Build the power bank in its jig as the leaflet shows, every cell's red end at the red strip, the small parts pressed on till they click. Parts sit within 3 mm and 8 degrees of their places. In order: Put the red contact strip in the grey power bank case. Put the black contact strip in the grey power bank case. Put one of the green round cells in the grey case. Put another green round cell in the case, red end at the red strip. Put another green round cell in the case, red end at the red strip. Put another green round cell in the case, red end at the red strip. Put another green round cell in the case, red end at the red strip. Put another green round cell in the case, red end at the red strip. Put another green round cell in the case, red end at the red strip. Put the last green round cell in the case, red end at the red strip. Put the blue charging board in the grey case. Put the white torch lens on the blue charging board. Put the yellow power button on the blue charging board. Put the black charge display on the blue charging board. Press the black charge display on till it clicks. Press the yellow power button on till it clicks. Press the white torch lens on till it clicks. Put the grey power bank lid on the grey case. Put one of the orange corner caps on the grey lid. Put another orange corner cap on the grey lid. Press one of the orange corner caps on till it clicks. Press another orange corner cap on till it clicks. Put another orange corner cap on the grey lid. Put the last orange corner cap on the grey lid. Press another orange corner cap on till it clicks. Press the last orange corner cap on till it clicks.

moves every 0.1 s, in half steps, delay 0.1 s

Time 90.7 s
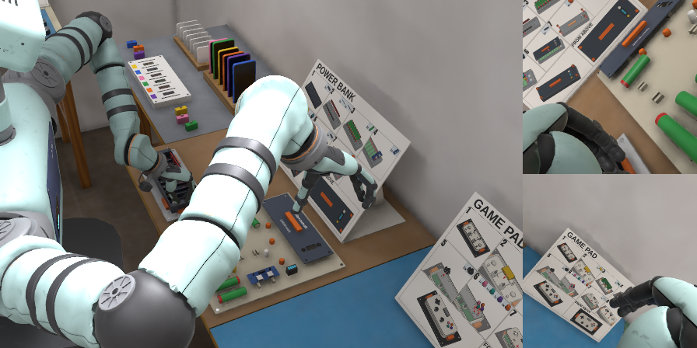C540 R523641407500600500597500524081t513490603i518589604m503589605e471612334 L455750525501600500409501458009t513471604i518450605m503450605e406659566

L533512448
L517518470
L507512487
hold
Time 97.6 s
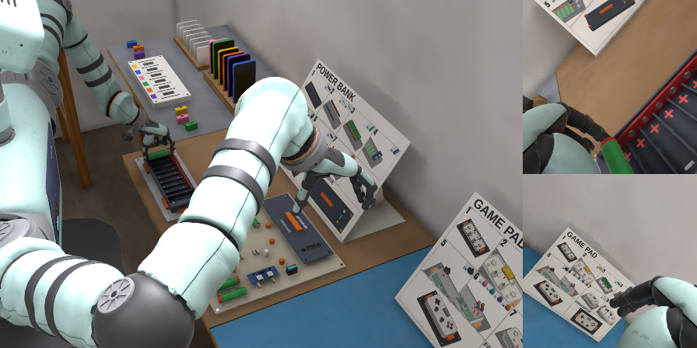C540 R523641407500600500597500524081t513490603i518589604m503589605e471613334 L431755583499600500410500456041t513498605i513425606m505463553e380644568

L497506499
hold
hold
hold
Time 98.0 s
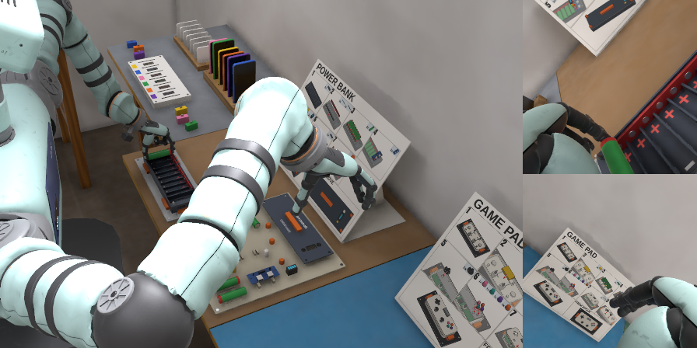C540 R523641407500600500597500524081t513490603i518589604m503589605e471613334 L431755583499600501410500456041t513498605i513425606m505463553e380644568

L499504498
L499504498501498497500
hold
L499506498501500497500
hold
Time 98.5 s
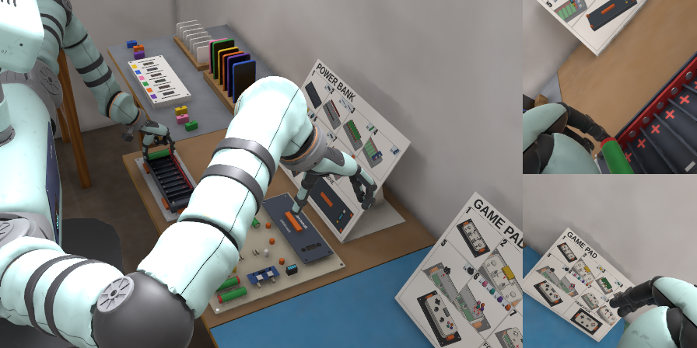C540 R523641407500600500597500524081t513490603i518589604m503589605e471613334 L431755583500600501410500456041t513498605i513425606m505463553e380644568

hold
hold
L497504499
hold
L499504498
L499506498
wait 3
L499504498t500492500i500507500
L499500498t500499500i500499500
L499498498t500501500
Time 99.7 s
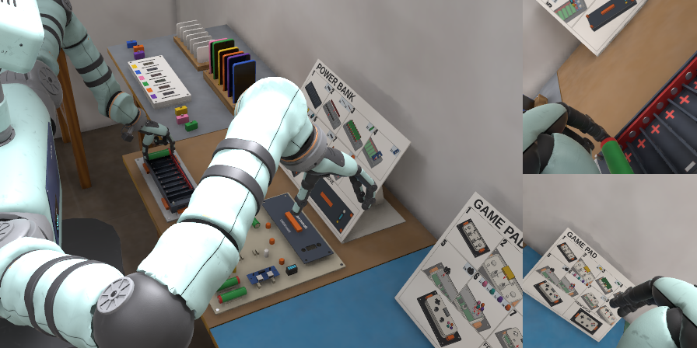C540 R523641407500600500597500524081t513490603i518589604m503589605e471613334 L431755583500600501410500456042t512498604i513425606m505463553e380644568

Lt500502500i500499500
Lt500503500i500499500
Lt500503500i500497500
Lt500505500i500494500m500501503
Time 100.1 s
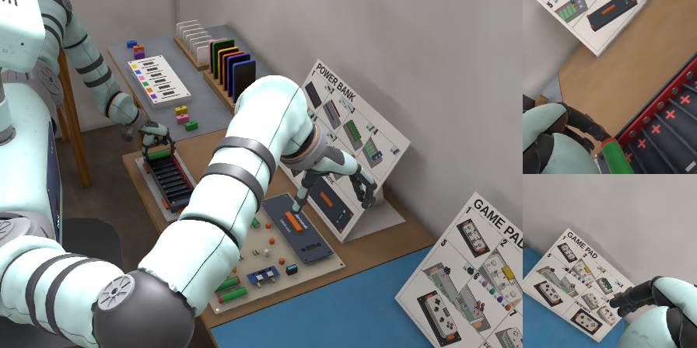C540 R523641407500600500597500524081t513490603i518589604m503589605e471612334 L431755583501600501410501456045t513500604i513423606m505463553e380644568

L499496498t500506500i500493500m500500505
Lt501505500i500497500m500500505
Lm500500505
L500494496t500499500m500500504
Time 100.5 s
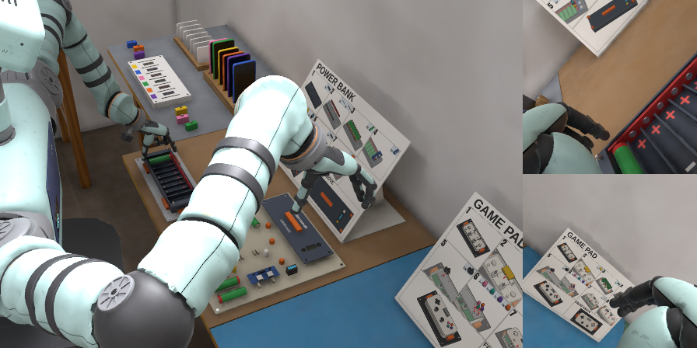C540 R523641407500600500597500524081t513490603i518589604m503589605e471612334 L431755583501600501410501456054t513507604i513416606m505463558e380644568

L505476484t500498500m500500503
L512460468m500500502
L525466438t500499500
L539480410e522496502
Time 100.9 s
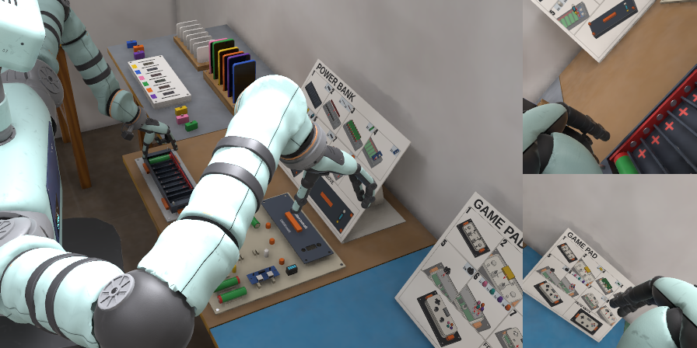C540 R523641407500600500597500524081t513490603i518589604m503589605e471612334 L433750578501600501410501456052t513505605i513417606m505463562e380640567

L543490396
L544494393
L545496392500502500500
L547498391
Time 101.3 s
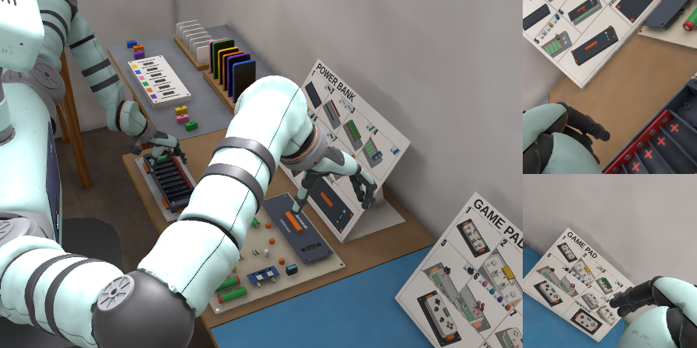C540 R523641407500600500597500524081t513490603i518589604m503589605e471612334 L443748555501600501410501456052t513505605i513417606m505463562e388644568

L545498392e569544500
L545496392
L548496393498500501500
L546498394
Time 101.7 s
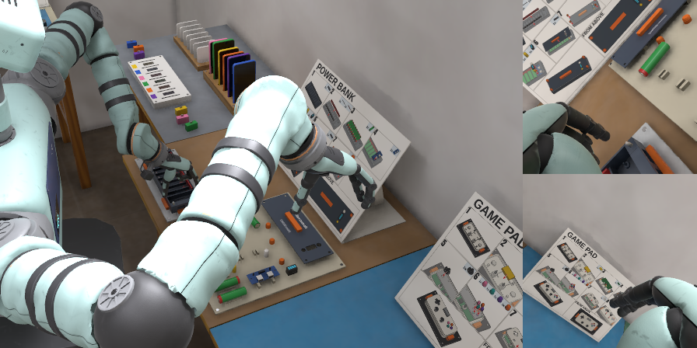C540 R523641407500600500597500524081t513490603i518589604m503589605e471613334 L453748532501600501410501456052t513505605i513417606m505463562e403656567

L540502404500502500500e578558472
L533506420e571552467
L522514442
L513518465
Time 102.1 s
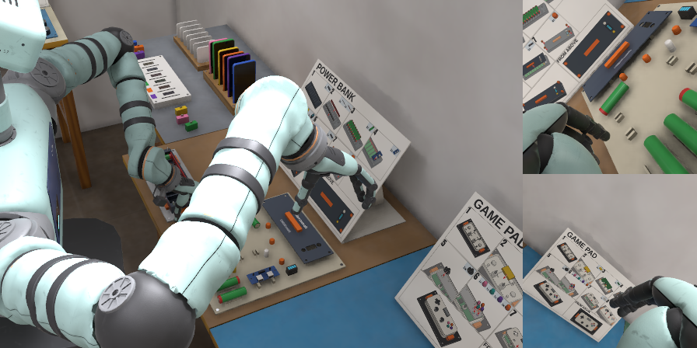C540 R523641407500600500597500524081t513490603i518589604m503589605e471613334 L462749513500600501410500457052t513505605i513417606m505463562e418667561

L504510486
L498502497
hold
hold
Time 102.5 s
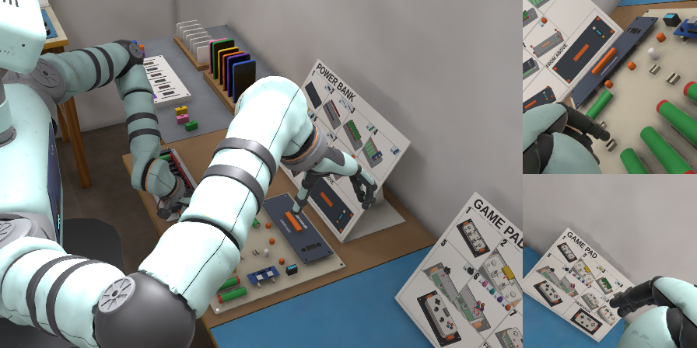C540 R523641407500600500597500524081t513490603i518589604m503589605e471613334 L463752510500600501410500457052t513505605i513417606m505463562e419670560

L499514498
L499528498
L497528499
L497520499
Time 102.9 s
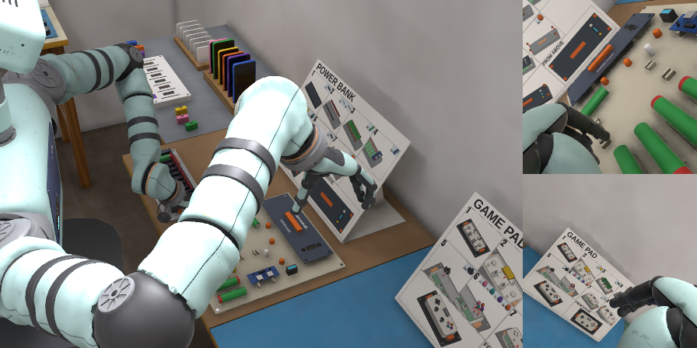C540 R523641407500600500597500524081t513490603i518589604m503589605e471613334 L463756509500600501410500457052t513505605i513417606m505463562e419673559

hold
L499500498
hold
hold
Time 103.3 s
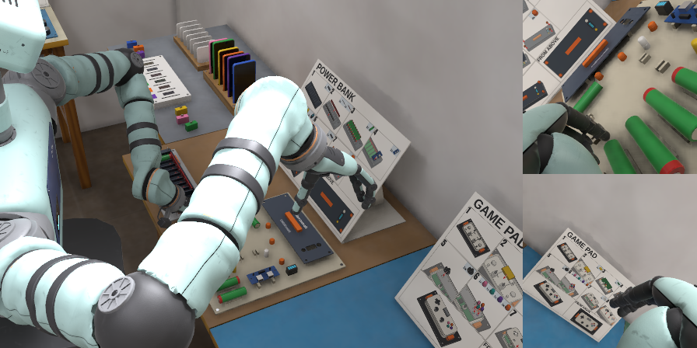C540 R523641407500600500597500524081t513490603i518589604m503589605e471613334 L463758509500600501410500457052t513505605i513417606m505463562e419674558

Lt500497500i500502500
Lt500495500i500504500
Li500504500
Lt500496500i500504500
Lt500496500i500504500
Lt500496500
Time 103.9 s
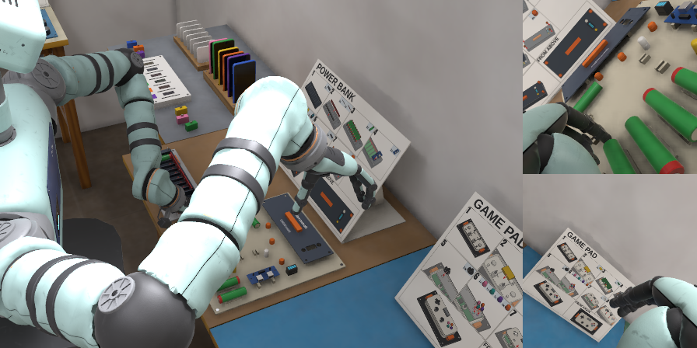C540 R523641407500600500597500524081t513490603i518589604m503589605e471613334 L463758509500600501410500457043t513499605i513423606m505463562e419674558

Lt500499500i499500500
Lt500494500i500505500m500500499
Lt500489500i500511500m500500497
Lt500486500i501514500
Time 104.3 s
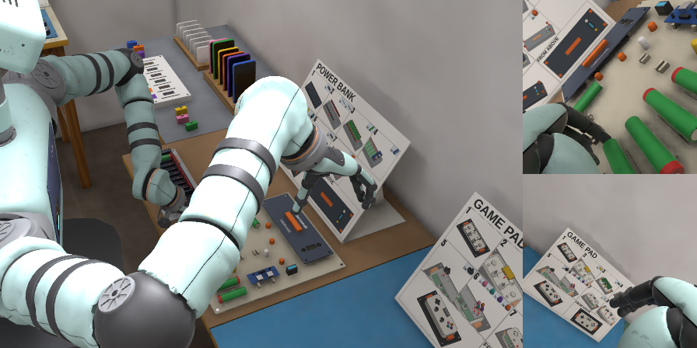C540 R523641407500600500597500524081t513490603i518589604m503589605e471613334 L463758509500600501410500457041t513497604i513424605m505463561e419674558

Lm500500497
L497492499500504500500t500485500i501515500m500500497
L497470499500518500500e501466511
L496450505500536500500m500500497e492436523
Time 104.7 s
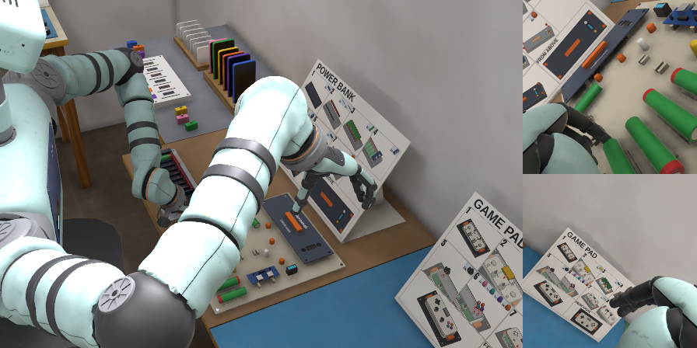C540 R523641407500600500597500524081t513490603i518589604m503589605e471613334 L463756509500600501407501463040t513497605i513424605m505463557e419671559

L488446523500558500500e466410533
L480454543500576500500e443396537
L475470558500584500500m500500498
L471484567500586500500
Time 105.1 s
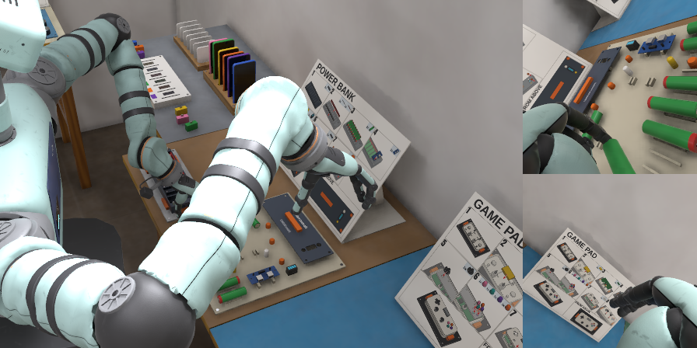C540 R523641407500600500597500524081t513490603i518589604m503589605e471613334 L460747517501600501401501514040t512497605i513425605m505463555e409651566

L468492570500586500500
L467496569499588503500t502485500m500499499
L466498570499586503500
L466496571501586502500
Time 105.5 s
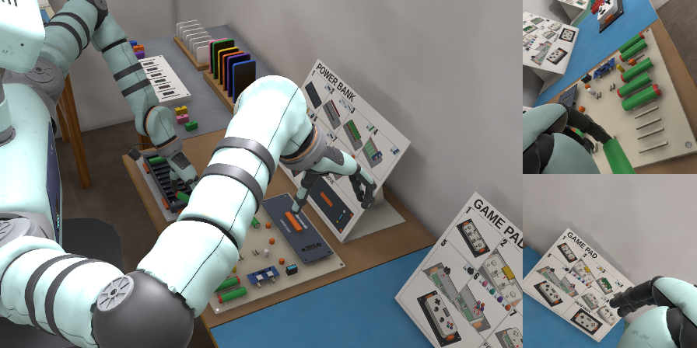C540 R523641407500600500597500524081t513490603i518589604m503589605e471613334 L453746532501600500430501571041t513497605i513425605m505462553e400643567

L466498571501586502500
L468498570501586502500
L468500570501584502500
L470498569501584502500
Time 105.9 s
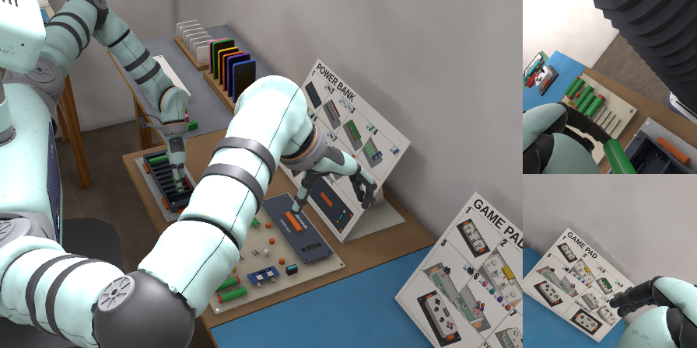C540 R523641407500600500597500524081t513490603i518589604m503589605e471613334 L446746548502600500487500599041t513497605i513425605m505462553e402644567

L470498569501586502500
L470498569501586502500
L470498569501586502500
L469498568504586503500
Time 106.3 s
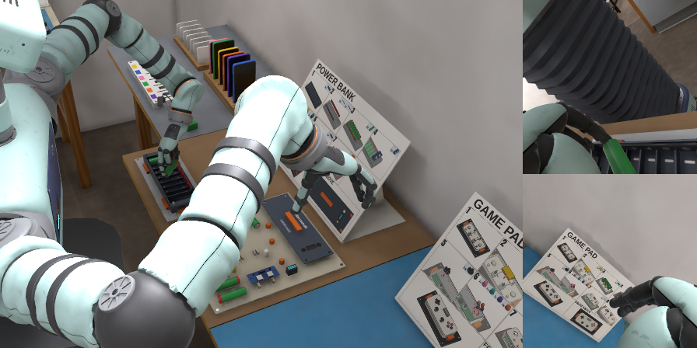C540 R523641407500600500597500524081t513490603i518589604m503589605e471613334 L440746562502600498542501591041t513497605i513425605m505462553e408647566

L471502567504586503500t500485500
L472508564503580501500
L478516547503556501500
L486522528503532501500
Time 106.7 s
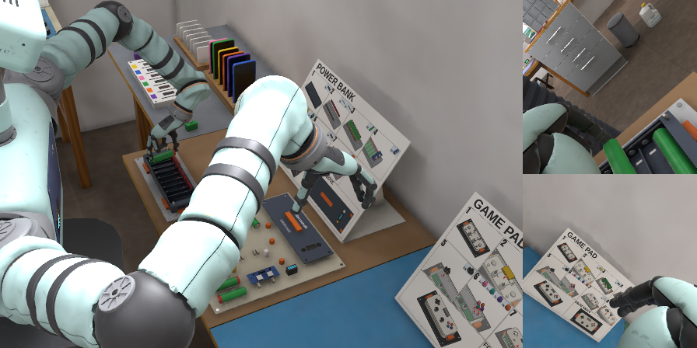C540 R523641407500600500597500524081t513490603i518589604m503589605e471613334 L434749577501600499587500549041t513497605i513425605m505462553e415649564

L493514513
hold
L497498499
hold
L498498497500502500500
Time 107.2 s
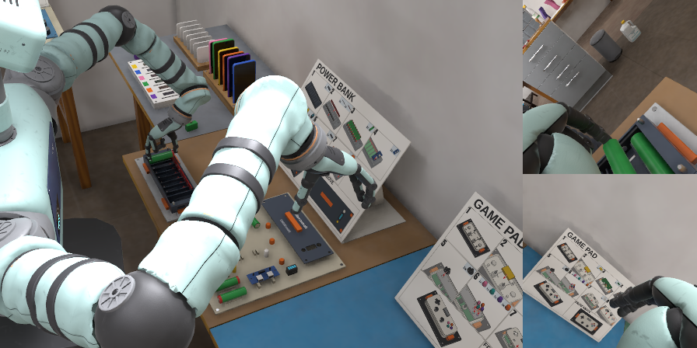C540 R523641407500600500597500524081t513490603i518589604m503589605e471613334 L433751579500600499590500544041t513497605i513425605m505462553e416651564

L496504497499504503500
L494512497
L494512497499502503500
L496510497
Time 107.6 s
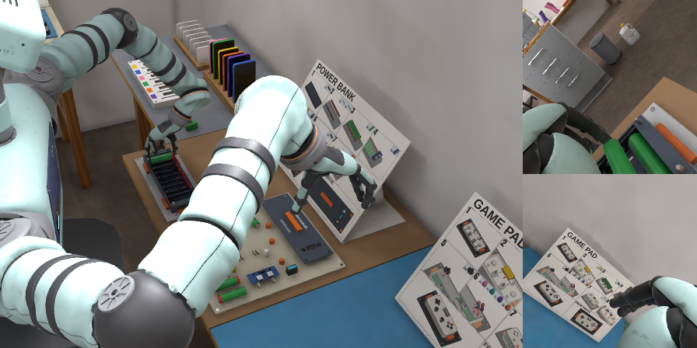C540 R523641407500600500597500524081t513490603i518589604m503589605e471613334 L433753578499600499591502542041t513497605i513425605m505462553e417653563

hold
hold
hold
hold
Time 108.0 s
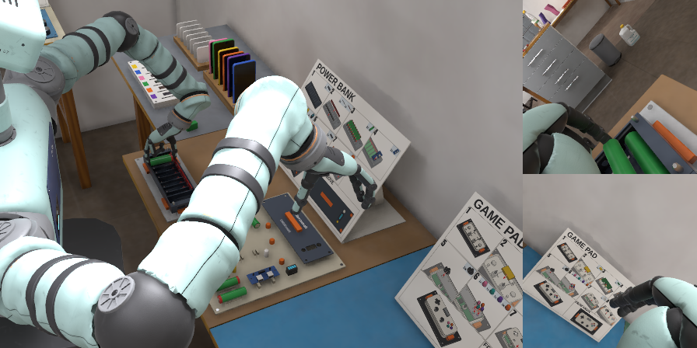C540 R523641407500600500597500524081t513490603i518589604m503589605e471613334 L432754578499600499591502542041t513497605i513425605m505462553e417654563

Lt500493500i501507500
Lt501500500i500501500
Lt500501500i500499500
Lt500502500i500499500
L499498498t500502500i500498500
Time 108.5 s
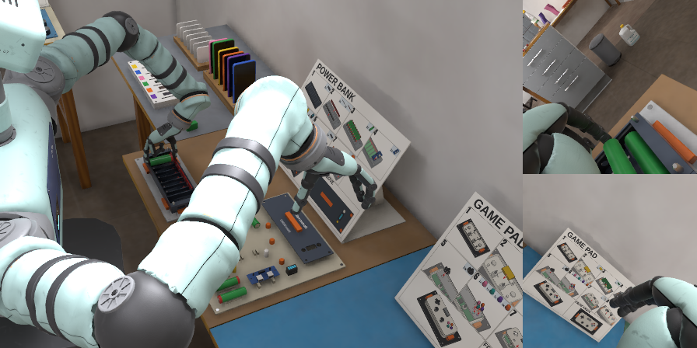C540 R523641407500600500597500524081t513490603i518589604m503589605e471613334 L432754578498600499591502542043t513499605i513423605m505462553e417654563

Lt500503500i500497500
Lt500506500i500495500m500501503
Lt500507500m500501506
Lt500507499m500501506
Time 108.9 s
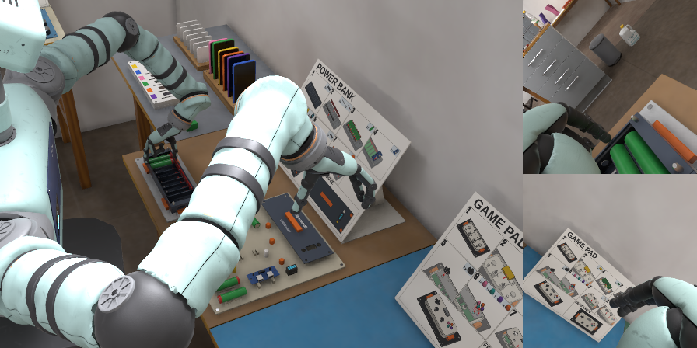C540 R523641407500600500597500524081t513490603i518589604m503589605e471613334 L432754578498600499591502542049t513502605i513418605m505463555e417654563

Lm500500505
Lt500499500m500500504
L499496498
L505484493500494500500
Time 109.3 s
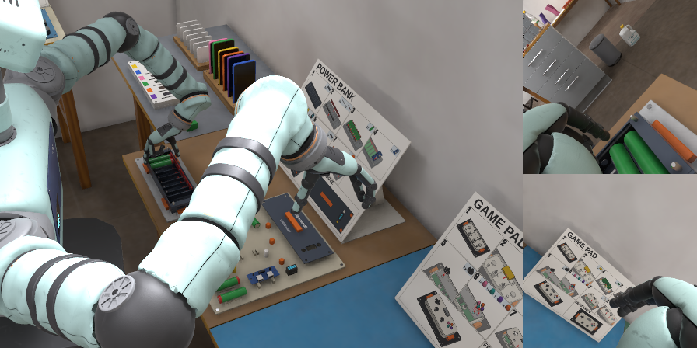C540 R523641407500600500597500524081t513490603i518589604m503589605e471613334 L432755578498600498591502542053t513506604i513417605m505463561e417654563

L516464484500482500500
L538460465500466500500
L565474441499448498500
L581488427501434497500
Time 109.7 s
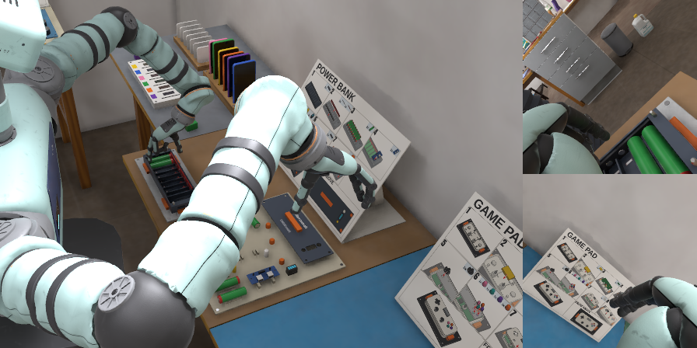C540 R523641407500600500597500524081t513490603i518589604m503589605e471613334 L439749573499600499581502558052t513505605i513417605m505463562e418651563

L589494421500430500500e525514488
L590496423500430500500e525514488
L590498423499428498500e517514490
L589498421499428498500
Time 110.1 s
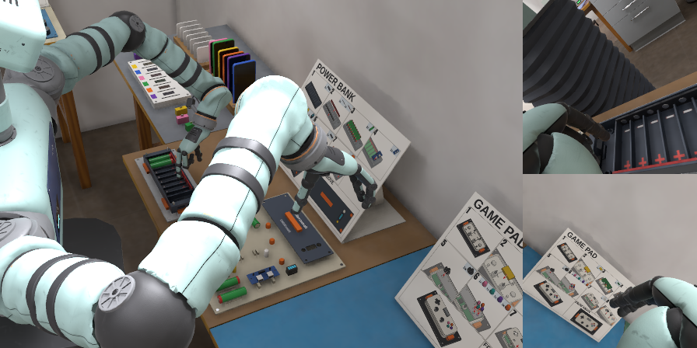C540 R523641407500600500597500524081t513490603i518589604m503589605e471612334 L458748557499600499541501591052t513505605i513417605m505463562e423654561

L587496422501428497500
L588496419501428497500
L589494421501428497500
L584498425501432497500
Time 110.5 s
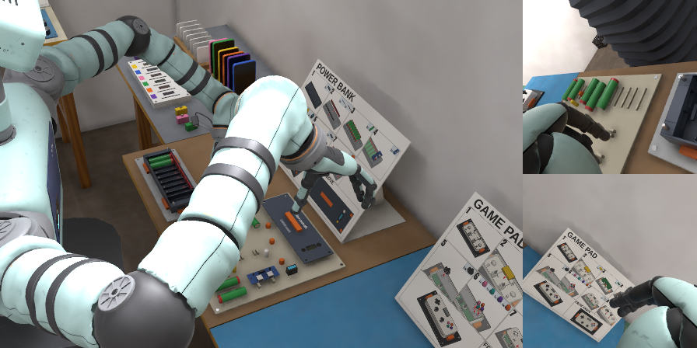C540 R523641407500600500597500524081t513490603i518589604m503589605e471612334 L478748540499600500489500599052t513505605i513417605m505463562e426655559

L575502433500438496500
L558510447498454497500
L538518465499474498500
L520516482501488497500
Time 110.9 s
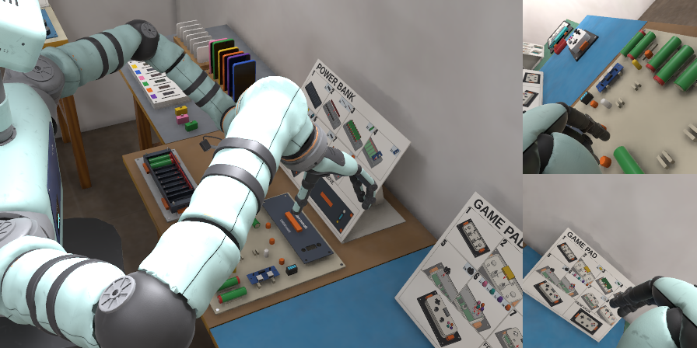C540 R523641407500600500597500524081t513490603i518589604m503589605e471612334 L493750527500600500452500588052t513505605i513417605m505463562e432657555

L505506493
L499500498
hold
hold
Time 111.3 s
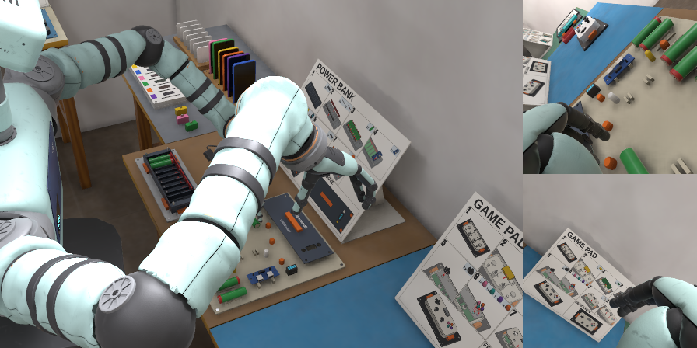C540 R523641407500600500597500524081t513490603i518589604m503589605e471612334 L495752525501600500449500586052t513505605i513417605m505463562e432658555

L498514501500498500500
L497528502
L497526502500498500500
L497518499
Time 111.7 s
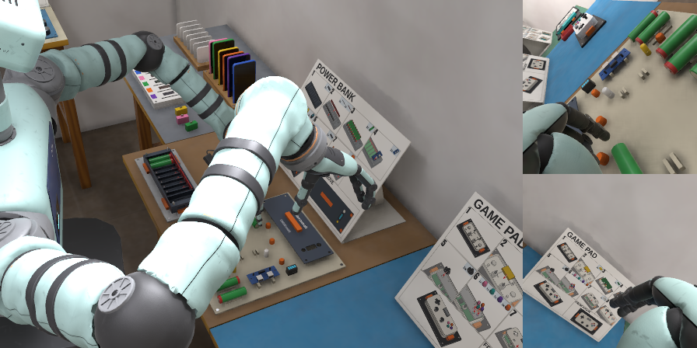C540 R523641407500600500597500524081t513490603i518589604m503589605e471612334 L494757526500600500448500585052t513505605i513417605m505463562e433662554

L497510499
hold
hold
hold
Lt500495500i500505500
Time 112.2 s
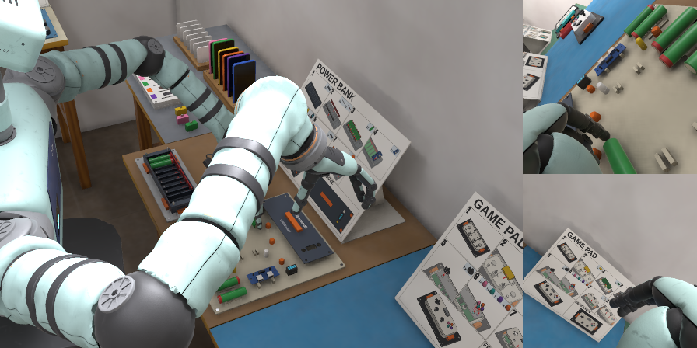C540 R523641407500600500597500524081t513490603i518589604m503589605e471612334 L494758526501600500448500585052t513505605i513417605m505463562e433664554

hold
Lt500496500i500505500
Lt500496500i500505500
Lt499496500i499505500
Lt499496500i499501500
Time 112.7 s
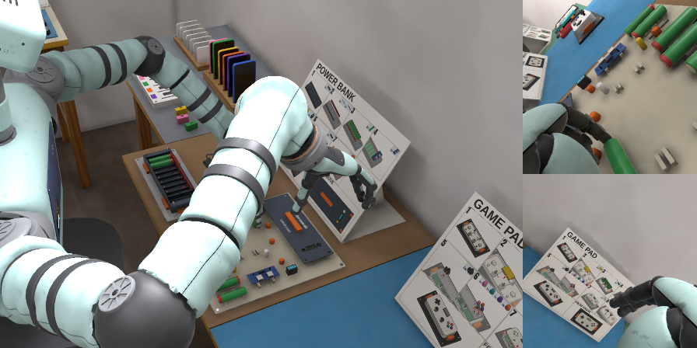C540 R523641407500600500597500524081t513490603i518589604m503589605e471612334 L494758526501600500448500585043t513499605i513424605m505463562e433664554

Lt500496500i500504500
Lt501491501i501510501m500500498
Lt501487501i501516500m500500497
Li501514500
Lt501486500i501514499m500500497
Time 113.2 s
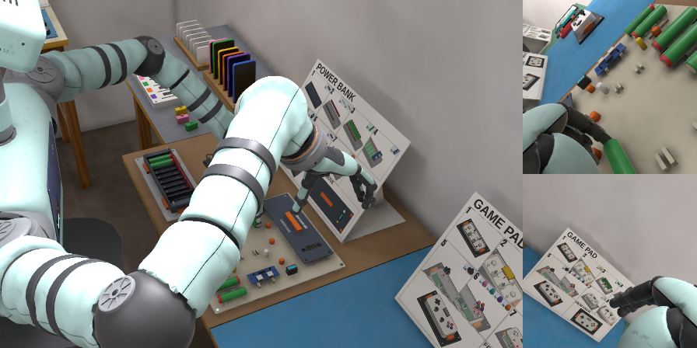C540 R523641407500600500597500524081t513490603i518589604m503589605e471612334 L494758526501600500448500585041t513498605i513426606m505463560e433664554

L497482499500506500500
L497458499500514500500m500500497
L482444512500530500500
L452446538500550500500
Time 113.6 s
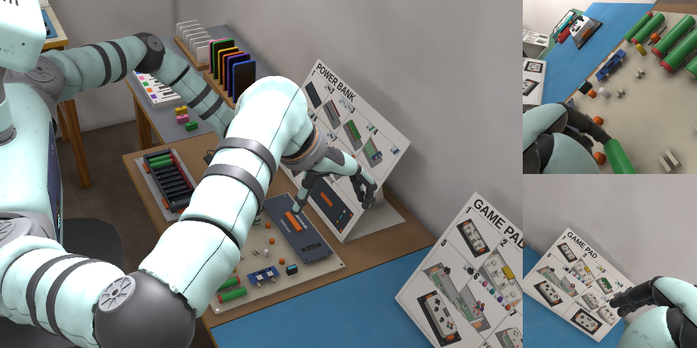C540 R523641407500600500597500524081t513490603i518589604m503589605e471612334 L494753526501600500455500589041t513498605i513426605m505463557e432658555

L426460557500564500500t500486500m500500498
L410480568500570500500
L403494572501572502500
L403496572499572503500m500499498
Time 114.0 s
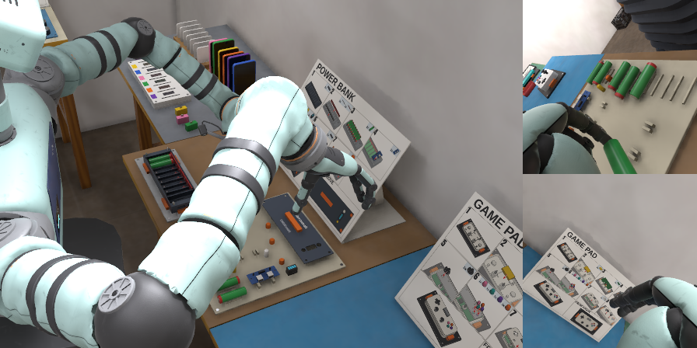C540 R523641407500600500597500524081t513490603i518589604m503589605e471612334 L477747539502600500501500600041t513498605i513426605m505463555e425654560

L406496573499572503500e491486505
L406498573501572502500
L406496573501572502500
L404496574502572503500
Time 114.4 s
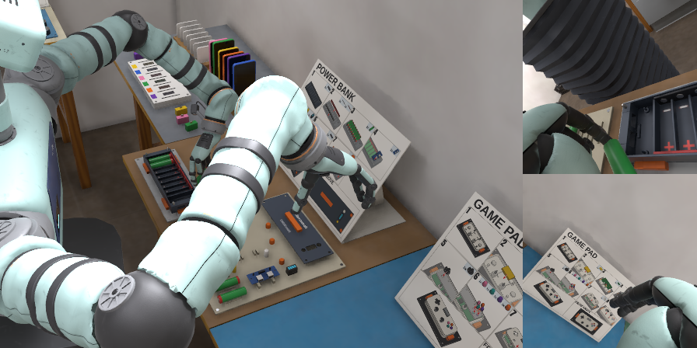C540 R523641407500600500597500524081t513490603i518589604m503589605e471612334 L457747555502600499552500585042t513498605i513426605m505462553e421651562

L407498572502570503500
L415504566501564502500
L434514550501548502500
L459522530503528501500
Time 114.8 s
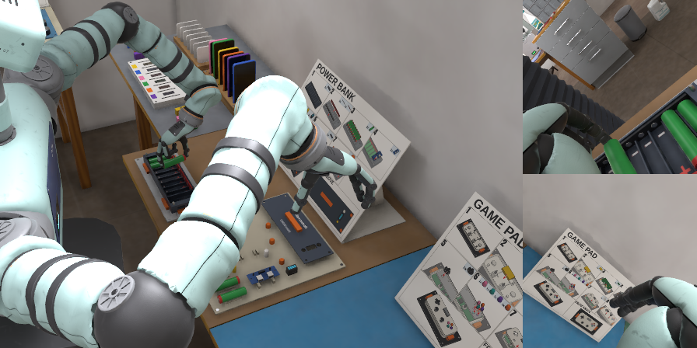C540 R523641407500600500597500524081t513490603i518589604m503589605e471612334 L439748570501600499586500551042t513498605i513426605m505462553e417648564

L480520513503512501500
hold
L497500499500502500500
hold
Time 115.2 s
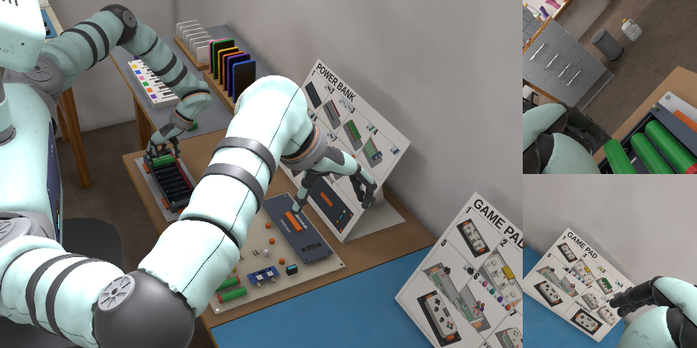C540 R523641407500600500597500524081t513490603i518589604m503589605e471612334 L435751573500600499590500544042t513498605i513426605m505462553e417650564

L496496497
L496500497
L496508497499500503500
L496512497
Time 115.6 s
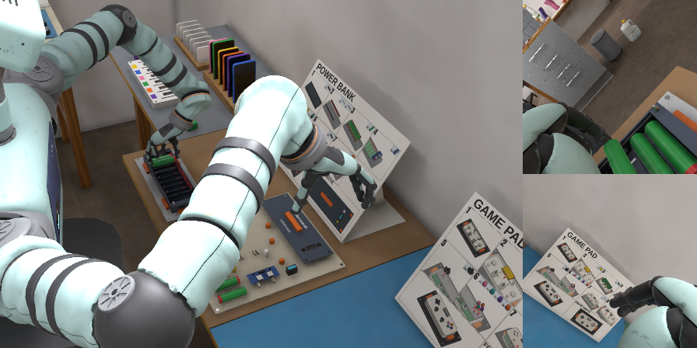C540 R523641407500600500597500524081t513490603i518589604m503589605e471612334 L435752573500600499590500543042t513498605i513426605m505462553e417651563

L499510498
L499506498
hold
hold
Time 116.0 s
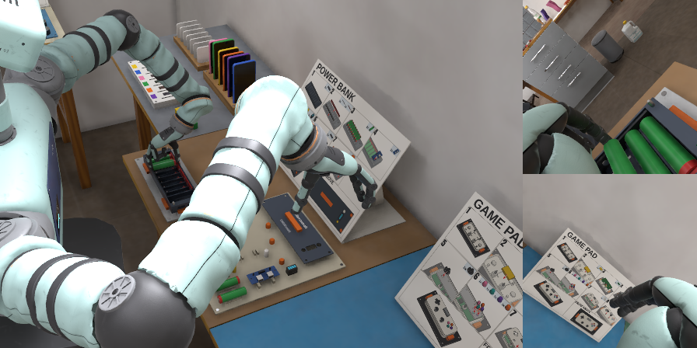C540 R523641407500600500597500524081t513490603i518589604m503589605e471612334 L435754573499600499590501543042t513499605i513426605m505462553e418653563

Lt500493500i500506500
Lt500499500i500499500
Lt500501500
Lt500502500i500499500
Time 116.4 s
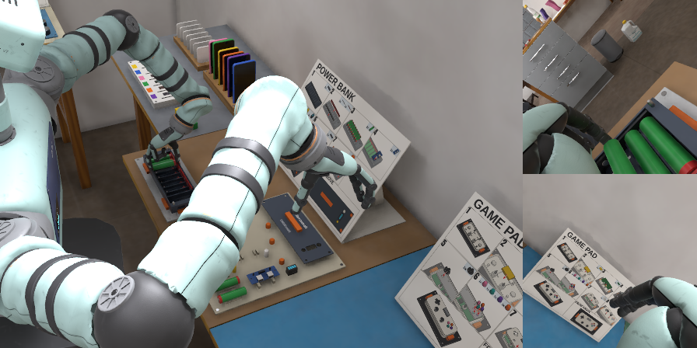C540 R523641407500600500597500524081t513490603i518589604m503589605e471612334 L434755573499600499590501543043t513499604i513424605m505462553e418653563

Lt500502500i500499500
Lt500503500i500498500
Lt500506500i500492500m500501503
Lt500507499i500493500m500501506
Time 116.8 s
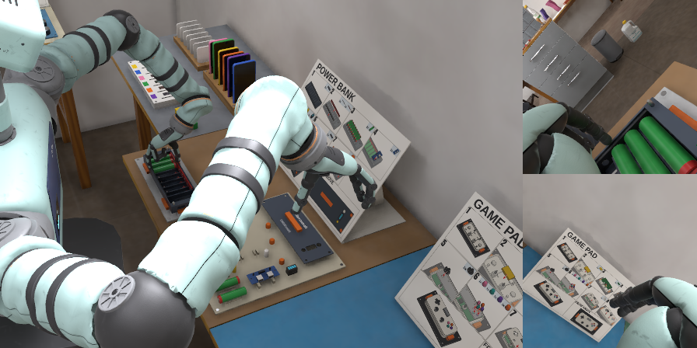C540 R523641407500600500597500524081t513490603i518589604m503589605e471612334 L434755573499600499590501543047t513502605i513423605m505462553e418653563

Lt500506499i500496500m500501506
Lm500500505
Lt500499500m500500504
Lt500496501
